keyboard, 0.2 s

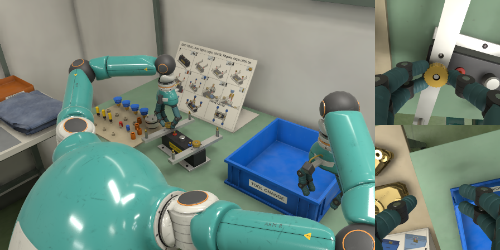R 292 591 626, 0 100 0, -61 0 79, 51, tips 0 -34 145, 12 34 147, -12 34 147. L -100 682 1134, -2 100 1, 77 2 -64, 20, tips 0 19 145, 12 -18 146, -12 -18 146. Camera 774, -2 52 85, 100 4 0

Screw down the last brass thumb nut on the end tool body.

L> e23 x14
